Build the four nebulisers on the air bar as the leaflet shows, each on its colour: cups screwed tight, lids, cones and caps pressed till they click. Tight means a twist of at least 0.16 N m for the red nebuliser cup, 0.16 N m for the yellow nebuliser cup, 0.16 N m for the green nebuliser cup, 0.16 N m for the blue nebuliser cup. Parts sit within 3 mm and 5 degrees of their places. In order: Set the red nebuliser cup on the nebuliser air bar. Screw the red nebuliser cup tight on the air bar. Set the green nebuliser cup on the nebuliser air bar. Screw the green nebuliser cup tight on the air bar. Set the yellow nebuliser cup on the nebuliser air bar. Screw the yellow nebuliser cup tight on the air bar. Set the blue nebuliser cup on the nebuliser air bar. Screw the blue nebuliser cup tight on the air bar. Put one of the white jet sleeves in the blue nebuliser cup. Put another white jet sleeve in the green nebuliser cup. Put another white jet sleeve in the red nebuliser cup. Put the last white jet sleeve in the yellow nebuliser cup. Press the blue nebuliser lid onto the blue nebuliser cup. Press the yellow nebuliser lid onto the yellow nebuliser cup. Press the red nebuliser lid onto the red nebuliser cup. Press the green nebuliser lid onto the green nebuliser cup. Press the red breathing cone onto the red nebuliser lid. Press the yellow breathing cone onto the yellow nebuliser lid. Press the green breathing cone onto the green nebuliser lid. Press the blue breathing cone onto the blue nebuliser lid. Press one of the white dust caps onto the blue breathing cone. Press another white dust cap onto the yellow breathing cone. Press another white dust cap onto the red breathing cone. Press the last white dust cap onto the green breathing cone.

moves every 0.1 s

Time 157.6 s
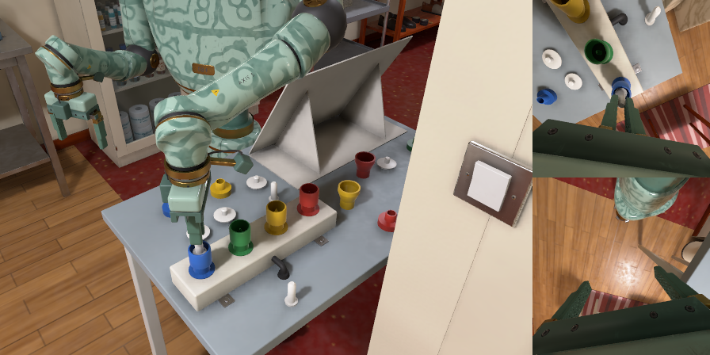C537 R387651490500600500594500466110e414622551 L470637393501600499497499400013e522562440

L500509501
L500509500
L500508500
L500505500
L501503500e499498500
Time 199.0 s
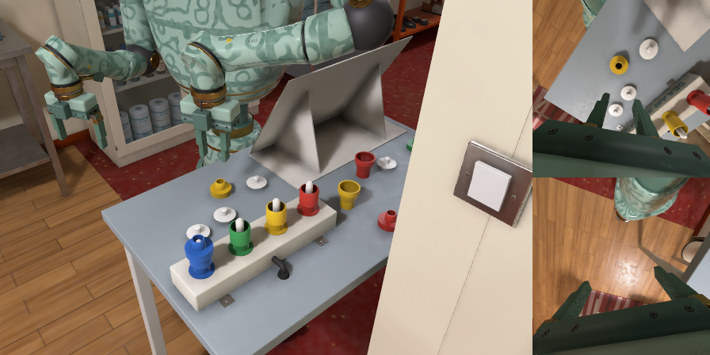C537 R387651490500600500594500466110e414622551 L472636454501600498593499463041e541562441

L501519530
L501520517
L501517508500500501500
L500512502
L500507500
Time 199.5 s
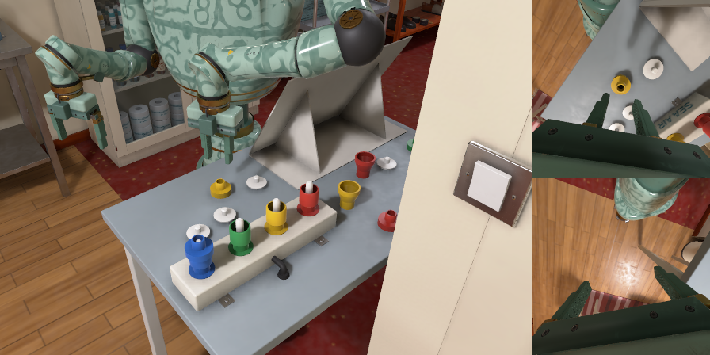C537 R387651490500600500594500466110e414622551 L472645463500600498593499463041e539569443

L500504500
hold
hold
L500500500
hold
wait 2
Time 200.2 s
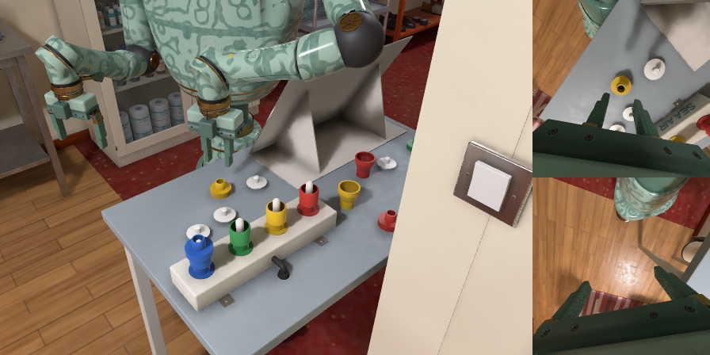C537 R387651490500600500594500466110e414622551 L472646462500600498593499463041e539570443

L500509501
L499519501
L499527500
L500530500
L501527500500500500500
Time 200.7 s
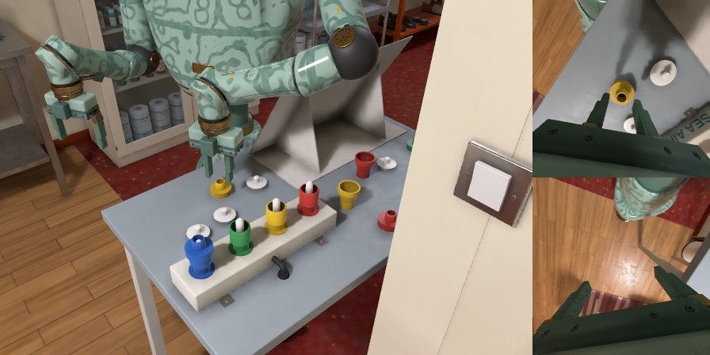C537 R387651490500600500594500466110e414622551 L472659463500600499593499463041e538576446

L501519500
L500511501
L500506501
L500502500
hold
L500500500
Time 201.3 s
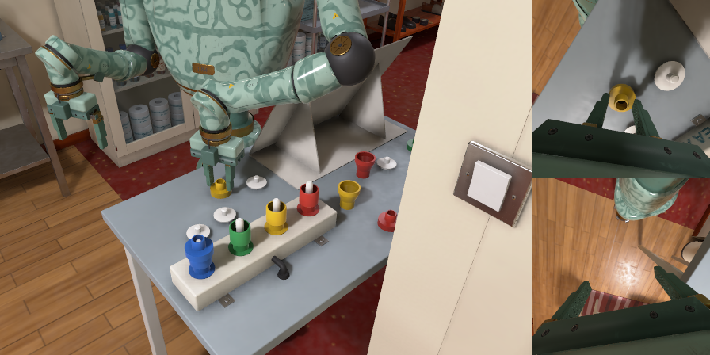C537 R387651490500600500594500466110e414622551 L472663463500600498593499463041e537580448

L500500500500500500471
hold
hold
hold
L500499500
L500494501
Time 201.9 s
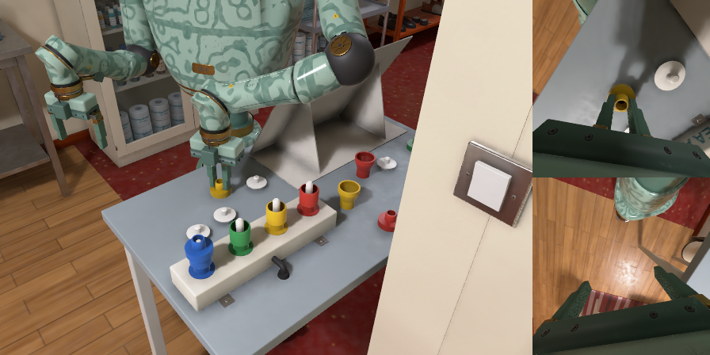C537 R387651490500600500594500466110e414622551 L472664462500600499593499463023e537580448

L500487501
L500481500
L501479500
L500485500
hold
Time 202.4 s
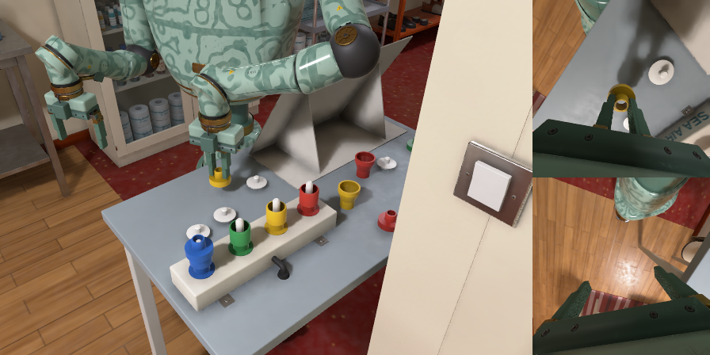C537 R387651490500600500594500466110e414622551 L472655463500600498593499463023e538575445

hold
hold
L502492498
L505483494
L511477486
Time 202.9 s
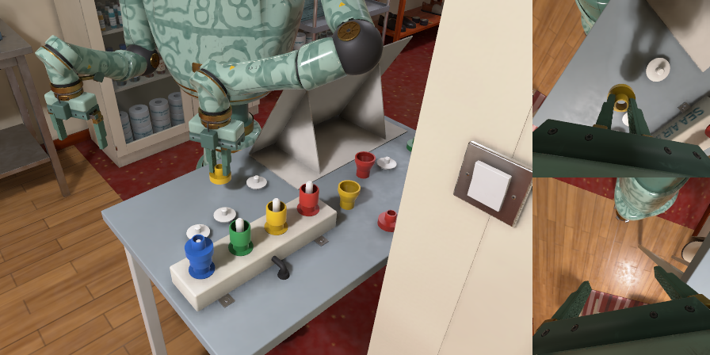C537 R387651490500600500594500466110e414622551 L473651461500600498593499463023e540573445

L516476478
L522476471
L526475466
L527475464
L527476464
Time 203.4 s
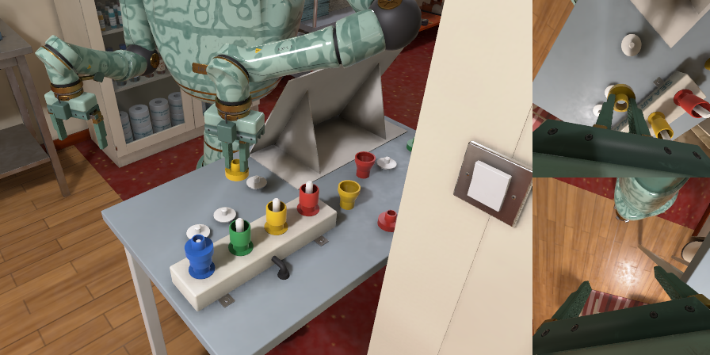C537 R387651490500600500594500466110e414622551 L485638445500600499593500463023e555561445

L526477464
L526477464
L526478465
L525481468
L521486472
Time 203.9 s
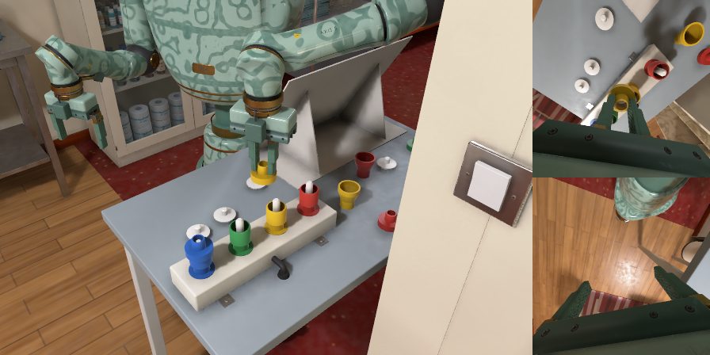C537 R387651490500600500594500466110e414622551 L500626426500600499593499463023e567553449

L517493478
L510502487
L503508495
L500508500
L500505501
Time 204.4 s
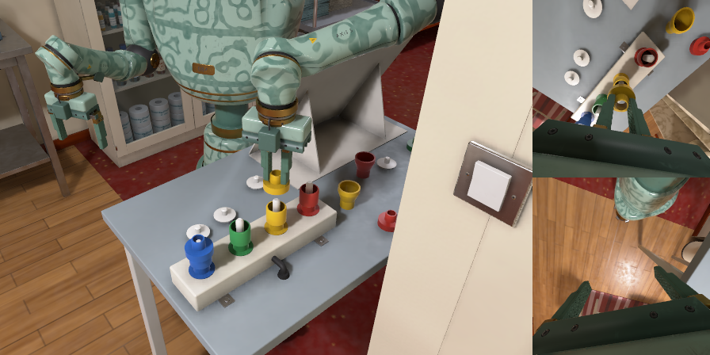C537 R387651490500600500594500466110e414622551 L504627420501600499593499463023e568553450

L500503501
hold
hold
hold
L500506500
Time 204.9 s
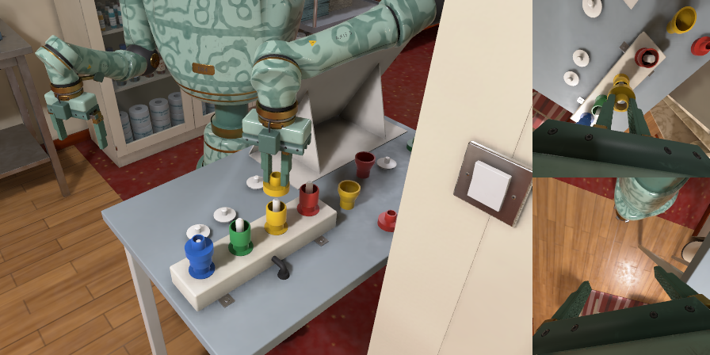C537 R387651490500600500594500466110e414622551 L504628420501600499593499463023e568553450

L500512500
L500515500500499500500
L500515501
L500512501
L500510501
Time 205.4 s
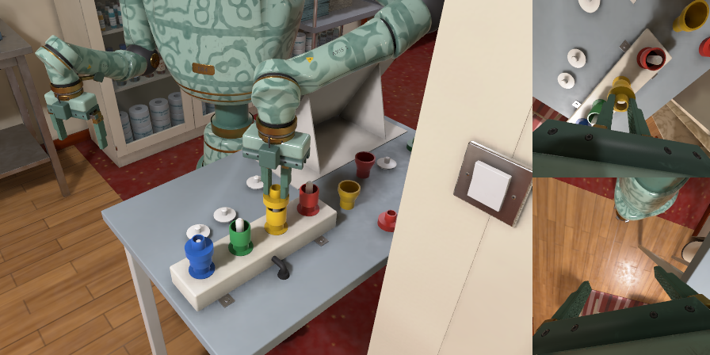C537 R387651490500600500594500466110e414622551 L504636420501600499593499464023e567557450

L501510500
L501510500
L500510501
L500509501
L500506500
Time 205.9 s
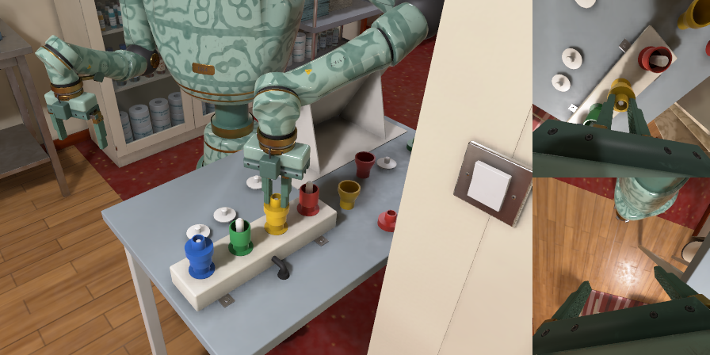C537 R387651490500600500594500466110e414622551 L504641420501600499593499463023e566560450

L500504500
L500505500
L500506500
L500507500
L501507501
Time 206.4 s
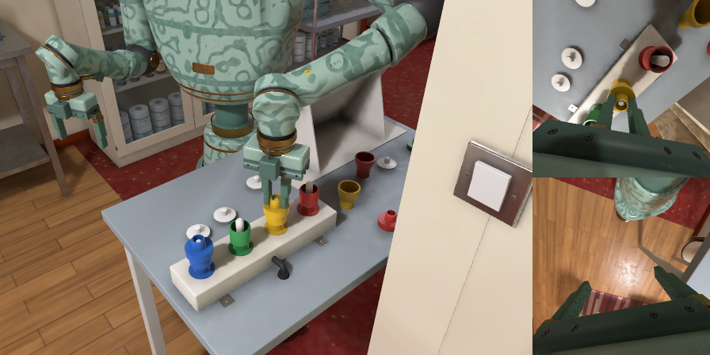C537 R387651490500600500594500466110e414622551 L504641420501600499593499464023e566560450

L501508501
hold
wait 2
L500504500
L500502499
L500500499
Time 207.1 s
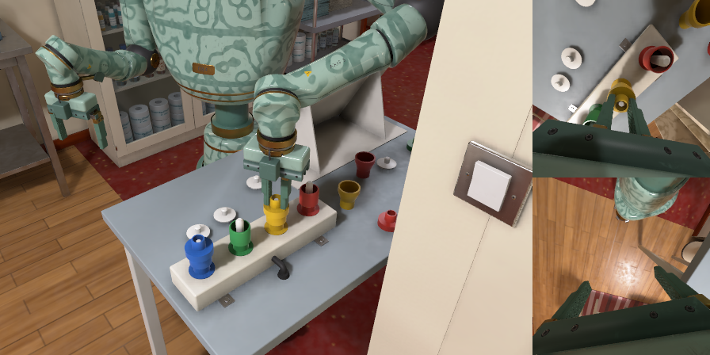C537 R387651490500600500594500466110e414622551 L504642420501600499593499464023e566560450

L500498500
hold
hold
hold
L500498499500500500518
hold
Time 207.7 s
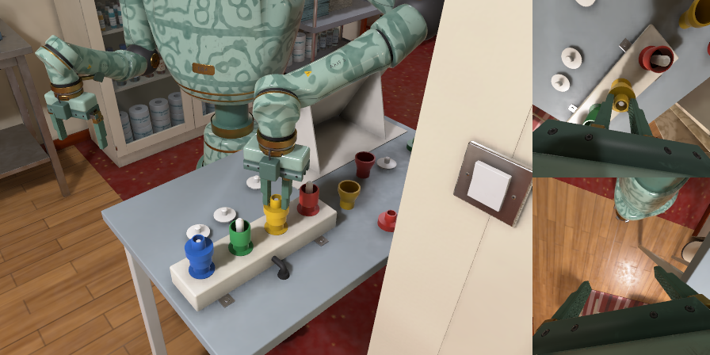C537 R387651490500600500594500466110e414622551 L504641420500600499593499464041e566560450

hold
L500500501
L500495501
L500487501
L504477502e507486501
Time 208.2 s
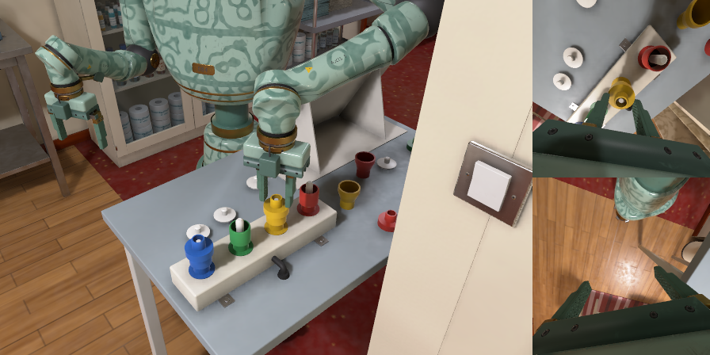C537 R387651490500600500594500466110e414622551 L504639420500600499593499464041e566559450

L510470503e513481504
L523474506
L538486509
L547499511
L549507512
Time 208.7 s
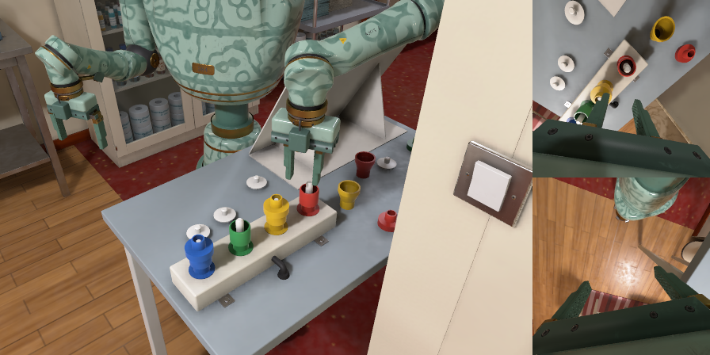C537 R387651490500600500594500466110e414622551 L520629424500600499593499464041e580552459

L548511512
L549512512
L550511512
L549511512
L547512512
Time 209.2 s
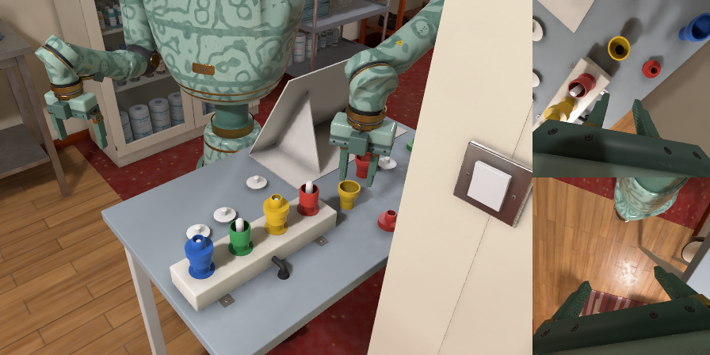C537 R387651490500600500594500466110e414622551 L546636430500600500593500463041e594550476

L546512511
L539512509
L531513507
L521513505
L509512502
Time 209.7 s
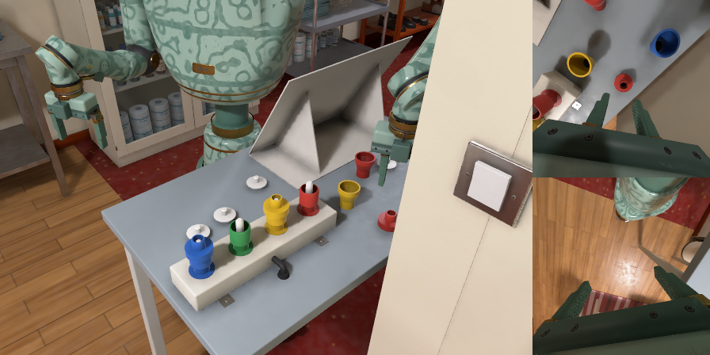C537 R387651490500600500594500466110e414622551 L565643435500600500593500463041e599547485

L502510501
L500507500
L500504500
hold
hold
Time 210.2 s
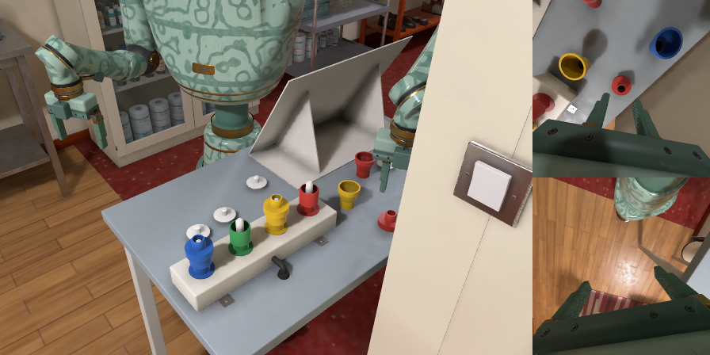C537 R387651490500600500594500466110e414622551 L566647435500600500593500464041e599548484

hold
L499507500500501500500
L500514500
L500519500
L500522500
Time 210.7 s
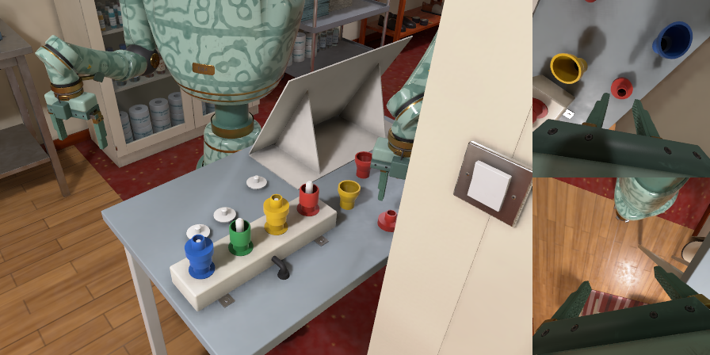C537 R387651490500600500594500466110e414622551 L565653435500600500593500463041e597550481

L501524500
L500524501
L500519500
L500514500
L500508500
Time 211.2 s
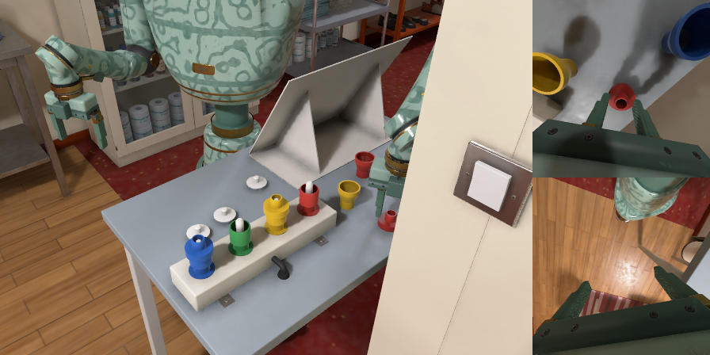C537 R387651490500600500594500466110e414622551 L566664435500600500593500463041e594555476

L500504501
hold
hold
hold
L500500500500500499471
hold
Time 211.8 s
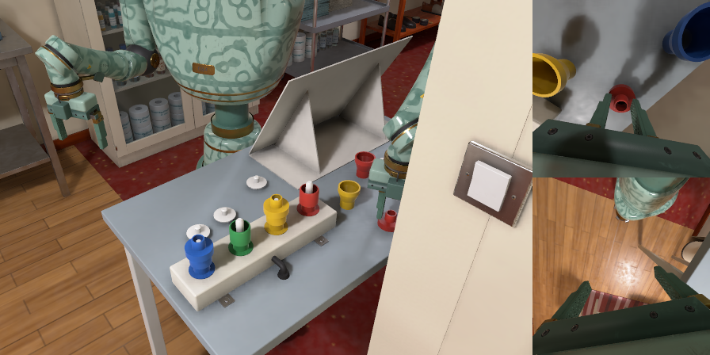C537 R387651490500600500594500466110e414622551 L566665435501600500593499463023e593556476

hold
hold
L500496500
L500491500
L500484500
L500479501
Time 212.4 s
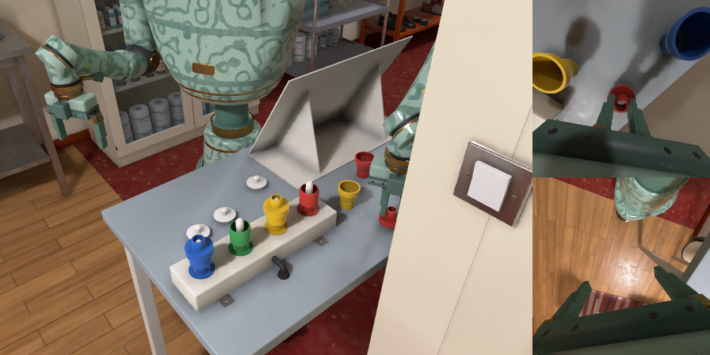C537 R387651490500600500594500466110e414622551 L566661435501600500593499463023e595554477

L500481501
hold
L500498500500500501500
L500500500
hold
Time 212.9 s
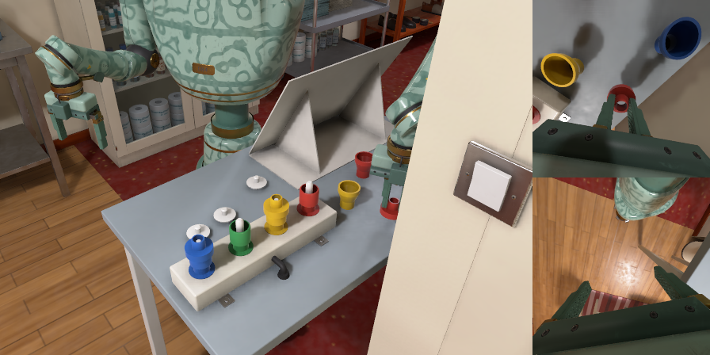C537 R387651490500600500594500466110e414622551 L566656435500600500593500463023e596552480

L498495500
L495487500
L487478500
L476473500
L466472501
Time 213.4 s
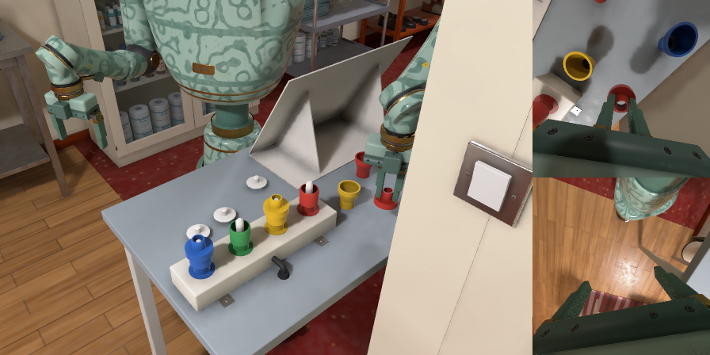C537 R387651490500600500594500466110e414622551 L560648435500600499593499463023e597550481

L458471500
L454471500
L453471500e489499480
L454472501
L457473500
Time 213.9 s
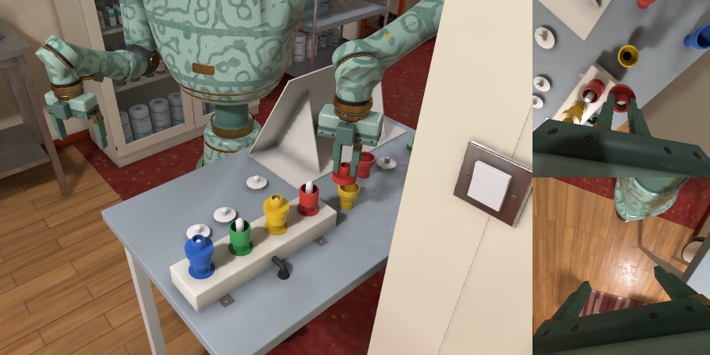C537 R387651490500600500594500466110e414622551 L536632434501600499593499463023e592550473

L460479501
L466485500
L477494500
L489504500
L498509501
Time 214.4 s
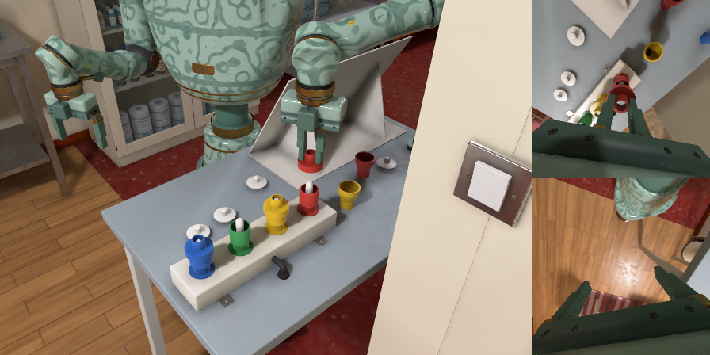C537 R387651490500600500594500466110e414622551 L521626434501600499593499463023e585551463

L500507500
L500504500
L500502501
hold
hold
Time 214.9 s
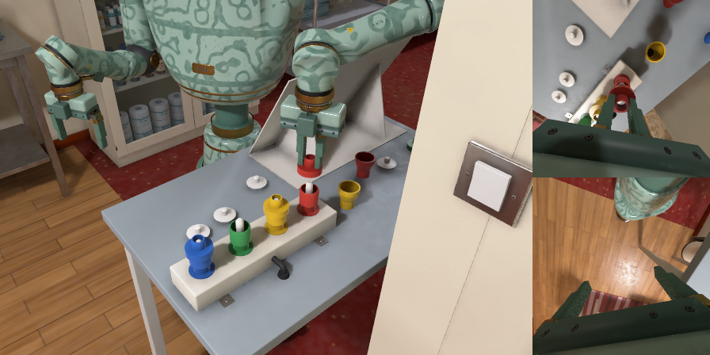C537 R387651490500600500594500466110e414622551 L521628434501600499593499463023e585551463

L500500500
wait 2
L501506499
L502512499
L501515499
L500514500
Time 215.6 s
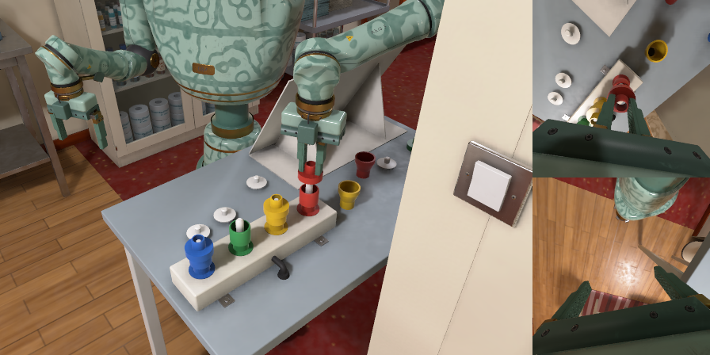C537 R387651490500600500594500466110e414622551 L522633434501600499593499463023e584553463

L500512501
L501511501
L500510500
L500510500
L500509500
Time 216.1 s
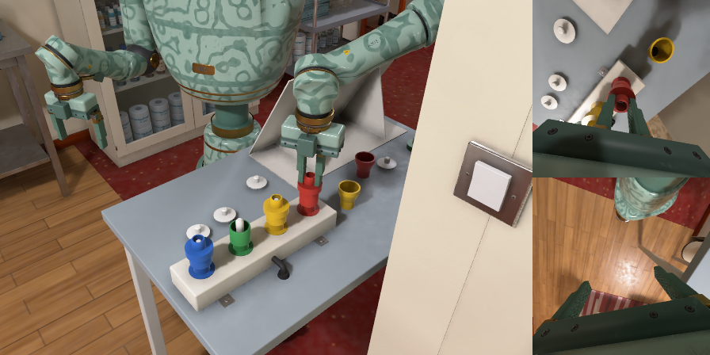C537 R387651490500600500594500466110e414622551 L521639434501600499593499463023e583555462

L500509500
L500507500
L500504500
L500504500
L500505500
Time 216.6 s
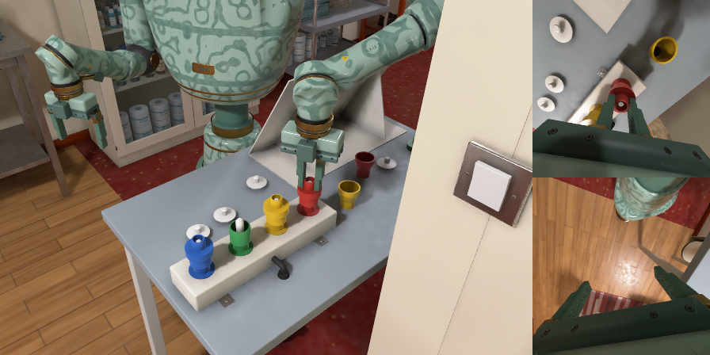C537 R387651490500600500594500466110e414622551 L521642434501600499593499463023e582557462

L500507500
L501507500
hold
hold
L501505500
L501503500
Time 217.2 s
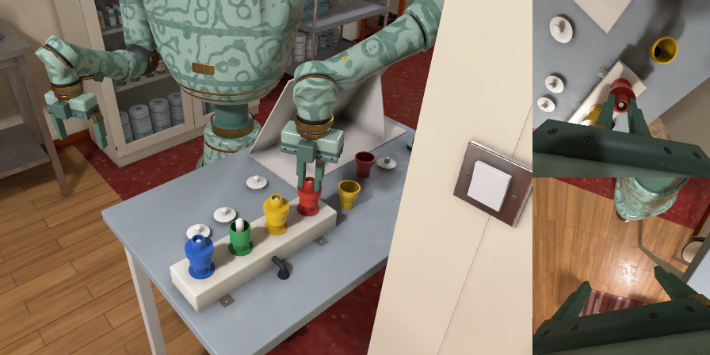C537 R387651490500600500594500466110e414622551 L521642434501600499593499463023e582557462

L501501500
L500499500
L500498500
hold
hold
L500498500500500500518
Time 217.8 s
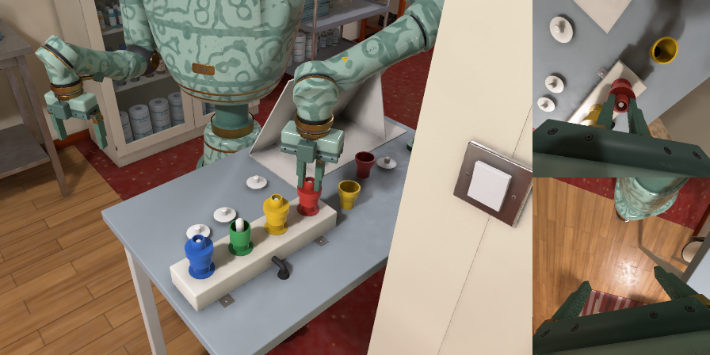C537 R387651490500600500594500466110e414622551 L521642434501600499593499463023e582557462

hold
hold
hold
L500495501
L500487501
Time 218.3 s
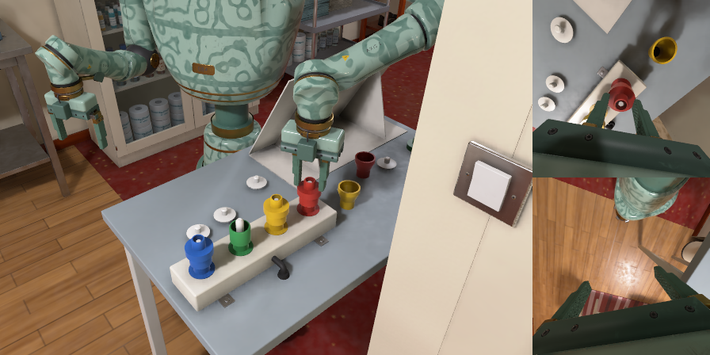C537 R387651490500600500594500466110e414622551 L521641434501600499593499463041e582556462

L504479504
L510472510
L519474519
L529483528
L535493534
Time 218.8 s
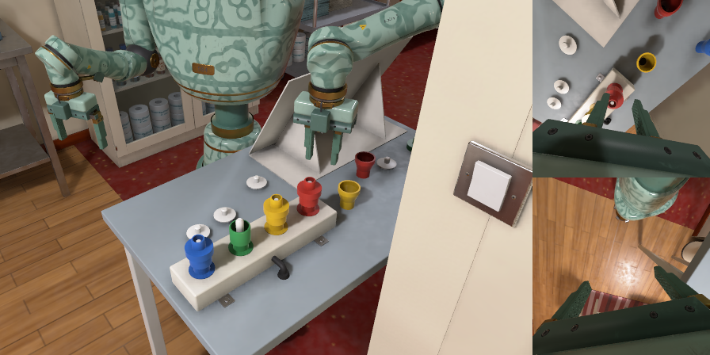C537 R387651490500600500594500466110e414622551 L529629442500600499593499463041e592550472

L537500536
L537504536
L536506535
L536506535e516487548
L537506536e512486551
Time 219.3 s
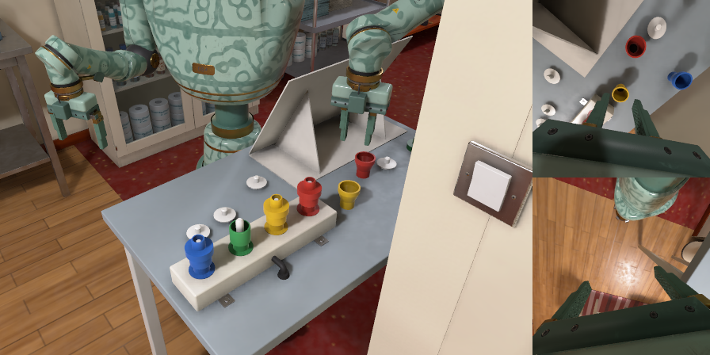C537 R387651490500600500594500466110e414622551 L549631461501600499593499463041e603543498

L537507536e508484551
L537507536e504482550
L537506535e500482549
L536506534e496483544
L537507535e493483541
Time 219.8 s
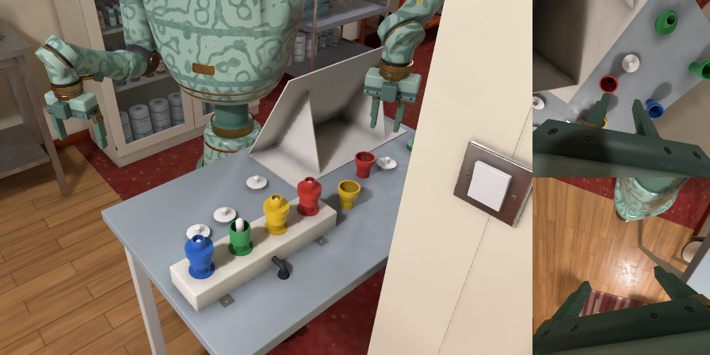C537 R387651490500600500594500466110e414622551 L569635481500600500593500463041e605533525

L537507535e491483539
L537506535e489485534
L537506535e490480522
L536507534e493474502
L535508532e496477491
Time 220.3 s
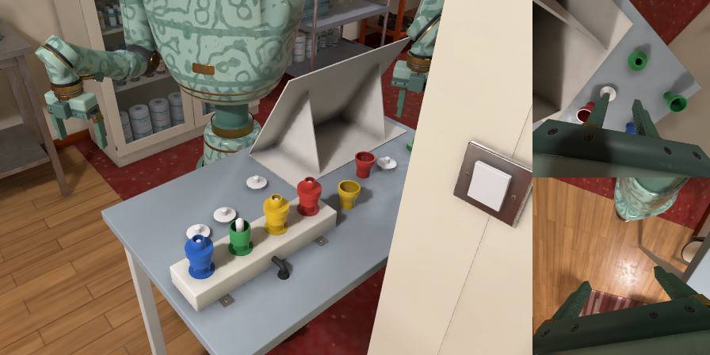C537 R387651490500600500594500466110e414622551 L589639500500600500593500463041e600523538

L531509528
L525509522
L517510516
L507511507
L501510501
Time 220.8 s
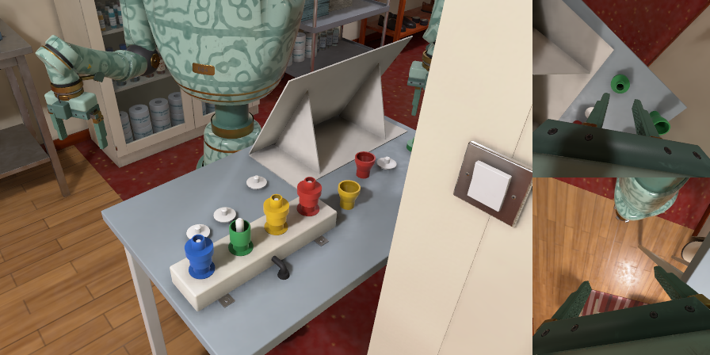C537 R387651490500600500594500466110e414622551 L600645511500600500593500463041e600521535

L499506500
L500503501
L500501500
hold
L500500500
hold
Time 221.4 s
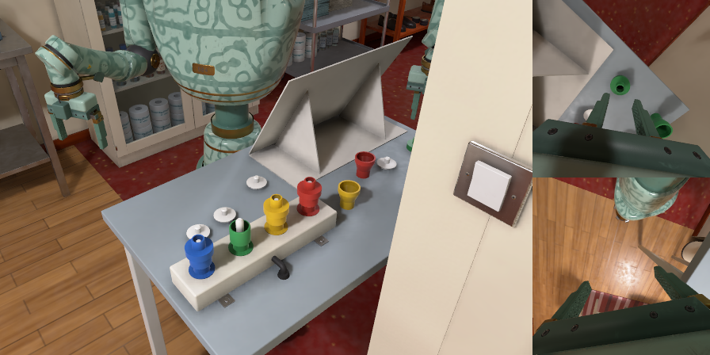C537 R387651490500600500594500466110e414622551 L600647511500600501593500463041e601523535

L500500500
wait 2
L499506500
L498514501
L498519501
L498522501e504523503
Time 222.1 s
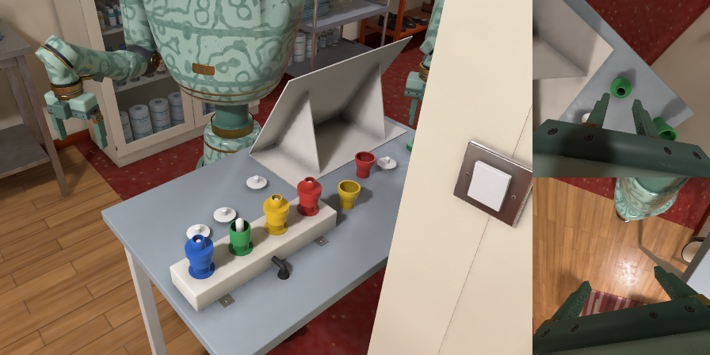C537 R387651490500600500594500466110e414622551 L600652510500600500593500463041e602528535

L499521501e503522503
L504517499500500498500e495529529
L501516499500500499500e482544559
L496516502500500501500e477548556
L495514503e481537534
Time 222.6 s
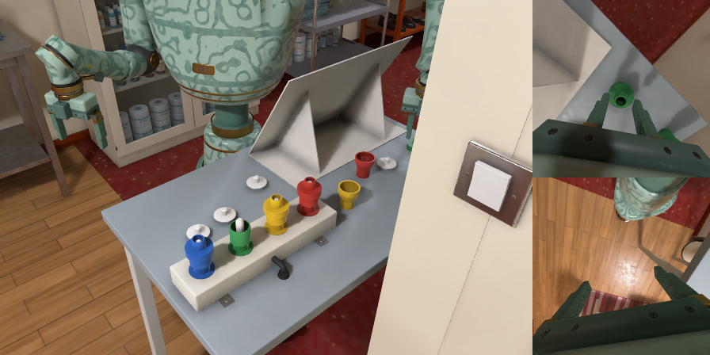C537 R387651490500600500594500466110e414622551 L600662511501600500593499463041e597548553

L498509500500500501500e490520515
L500504499e496508505
hold
hold
L500499500500500500471
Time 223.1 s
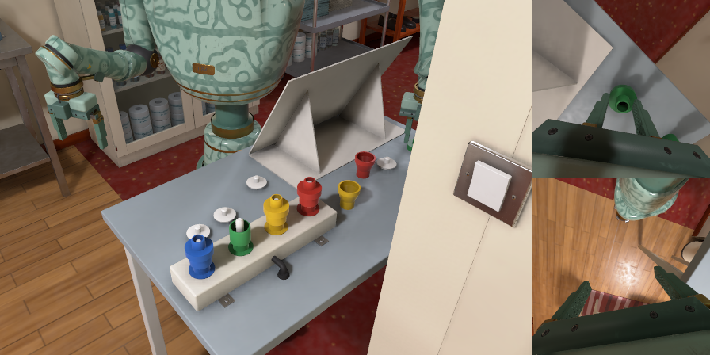C537 R387651490500600500594500466110e413622551 L600665511500600500593500463041e594553557

hold
hold
hold
hold
L500496500
